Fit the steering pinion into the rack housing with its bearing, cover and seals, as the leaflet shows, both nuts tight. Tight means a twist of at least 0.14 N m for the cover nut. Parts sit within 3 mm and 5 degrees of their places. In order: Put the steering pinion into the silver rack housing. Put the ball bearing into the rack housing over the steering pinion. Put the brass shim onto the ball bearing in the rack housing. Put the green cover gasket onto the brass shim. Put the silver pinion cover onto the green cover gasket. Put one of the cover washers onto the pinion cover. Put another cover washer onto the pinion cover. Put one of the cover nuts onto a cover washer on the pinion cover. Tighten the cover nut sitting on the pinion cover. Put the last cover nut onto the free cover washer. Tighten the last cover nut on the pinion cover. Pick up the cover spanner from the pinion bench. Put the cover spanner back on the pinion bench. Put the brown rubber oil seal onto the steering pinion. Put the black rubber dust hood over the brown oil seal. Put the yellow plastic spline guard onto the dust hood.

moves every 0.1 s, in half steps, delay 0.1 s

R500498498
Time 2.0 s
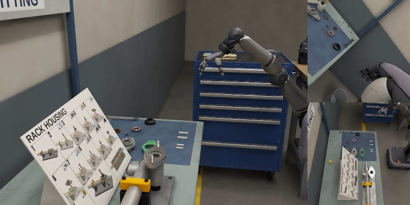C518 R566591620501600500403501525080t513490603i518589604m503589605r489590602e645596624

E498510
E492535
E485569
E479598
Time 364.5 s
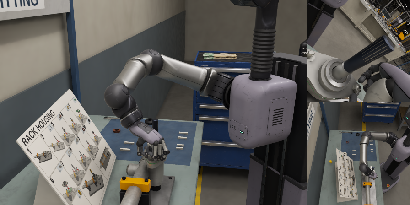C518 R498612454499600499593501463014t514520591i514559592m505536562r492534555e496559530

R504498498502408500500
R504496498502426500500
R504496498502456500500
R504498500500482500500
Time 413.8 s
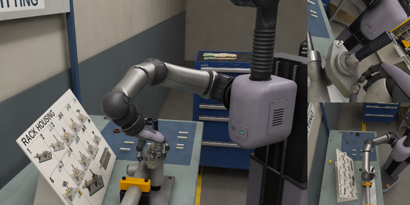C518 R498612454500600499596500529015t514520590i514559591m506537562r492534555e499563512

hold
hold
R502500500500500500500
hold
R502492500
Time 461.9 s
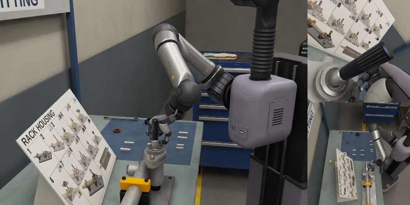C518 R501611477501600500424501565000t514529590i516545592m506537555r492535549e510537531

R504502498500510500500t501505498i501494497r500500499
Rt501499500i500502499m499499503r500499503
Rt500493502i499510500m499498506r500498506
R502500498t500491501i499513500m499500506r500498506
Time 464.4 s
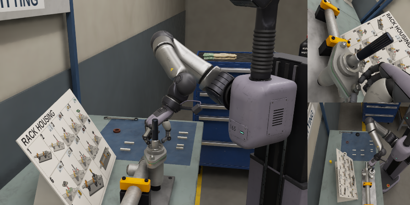C518 R501612477500600501408501462012t514522591i514557592m505536562r492534555e508546558

Ri500495500
Ri500495500
Rt500502500i500495500
Rt500502500i500495500
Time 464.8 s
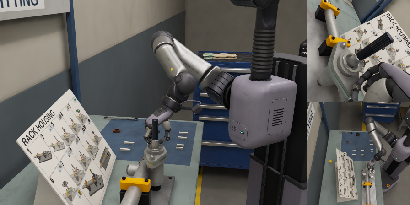C518 R501612477500600501408501462005t514525591i515551592m505536562r492534555e508546558

Rt500503500i500495500
Rt500503500i501495500
Rt500500499i500498499
R502500498500504500500t500504498i501495497m500500498r500500499
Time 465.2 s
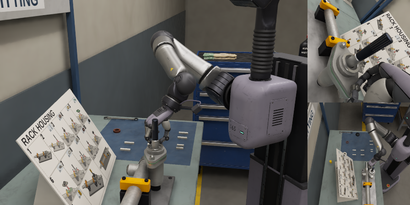C518 R501611477500600501408501462002t514527591i515548593m505537563r492534555e508546558

R504500500500520500500t501507497i502492495r500500497
R504500500500542500500m500500497
R504500498500562500500i501494497m500500497
R504500498500574500500r500500498e501470422
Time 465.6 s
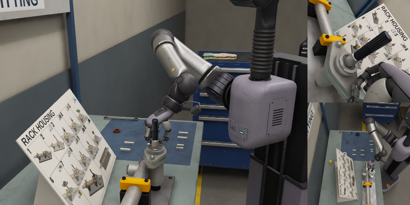C518 R501611477501600501403501477000t515530589i517545591m505537560r492534553e508544555

R504500498500582502500m500500497r500500498
R506500499502586500500r500500498
R506500499502586500500t501505498m500500497r500500498e505486422
R504500498502582500500
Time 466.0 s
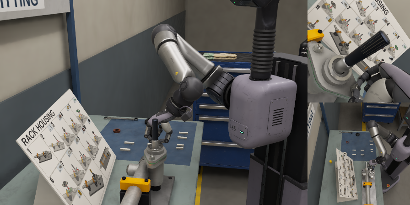C518 R501612477501600500404501528000t514529590i516545591m505537557r492534551e509539541

R504500498500574502500m500500498r500501498
R504500498500564502500
R504500496500542500500i501494497m500500498r500501498
Rt501504498i500495498
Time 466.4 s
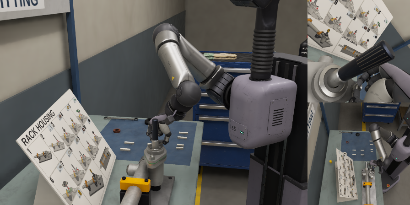C518 R501612478500600500426500567000t513529590i517545591m505537555r492535548e510537530

R502500498t501501499i500499499m500500501r500500501
Rt500499501i499503500m500500503r500499503
Rt500495501i500507500m500500504
Rt499488501i498513500m500500505r500499504
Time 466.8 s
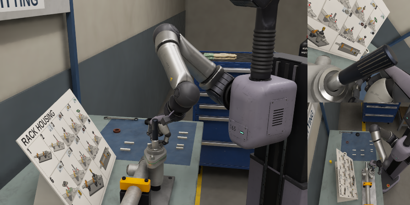C518 R501611477501600500429501571001t514528590i516548591m505537556r492535550e510537529

Rt500492500i498510500m500500505r500499504
Rt500496500r500500504
Rm500500502
R502498498500496500500m500500501
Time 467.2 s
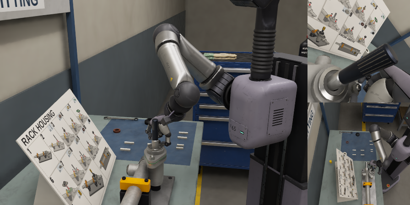C518 R502612478501600500429501571015t513520590i514559591m505537561r492534554e510537529

R500498498500472500500m500500501r500500501
R500498500500444500500
R500498502500418500500
R500498502500404500500e493508576
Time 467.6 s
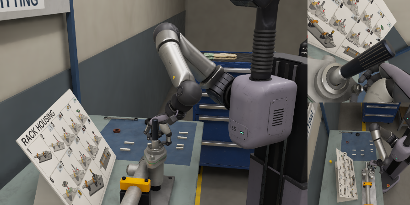C518 R501612477501600500416501554015t514520590i514559591m505537562r492534555e510537531

R500500500500396500500
R500500498500396500500e489532599
R500500498500402502500
R500498498500416502500
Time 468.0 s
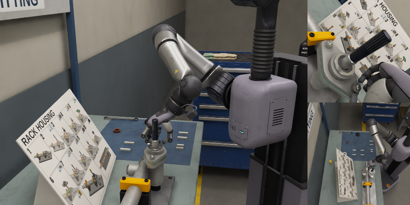C518 R502612477501600501400501492015t514520590i514559591m505537562r492534555e509539546

R500498498500446502500
hold
hold
hold
